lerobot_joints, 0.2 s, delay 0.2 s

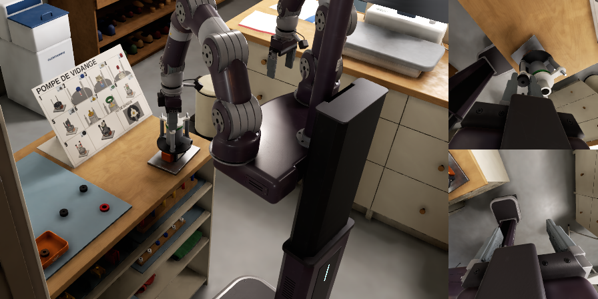R joints 28 -9 33 123 0 33 -28, 278 -307 310, 0 0 -100, 0 -100 0, 94. L joints -18 28 34 93 0 25 72, 422 71 187, 0 0 -100, 81 -59 0, 25. Torso joints 893. Base. Camera -576 998 1159, 50 -61 -62, -74 -67 6
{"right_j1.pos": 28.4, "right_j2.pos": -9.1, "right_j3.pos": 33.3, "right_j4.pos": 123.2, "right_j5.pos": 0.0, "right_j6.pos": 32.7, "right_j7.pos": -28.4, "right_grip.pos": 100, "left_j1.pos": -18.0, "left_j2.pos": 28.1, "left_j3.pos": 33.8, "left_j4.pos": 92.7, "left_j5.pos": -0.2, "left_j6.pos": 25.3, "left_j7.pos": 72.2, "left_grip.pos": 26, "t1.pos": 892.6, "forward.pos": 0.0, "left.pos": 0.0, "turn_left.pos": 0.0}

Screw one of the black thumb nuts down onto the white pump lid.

{"right_j1.pos": 28.4, "right_j2.pos": -9.1, "right_j3.pos": 33.3, "right_j4.pos": 123.2, "right_j5.pos": 0.0, "right_j6.pos": 32.7, "right_j7.pos": -28.4, "right_grip.pos": 100, "left_j1.pos": -17.9, "left_j2.pos": 28.6, "left_j3.pos": 34.1, "left_j4.pos": 92.5, "left_j5.pos": -0.3, "left_j6.pos": 24.6, "left_j7.pos": 72.2, "left_grip.pos": 0, "t1.pos": 892.6, "forward.pos": 0.0, "left.pos": 0.0, "turn_left.pos": 0.0}
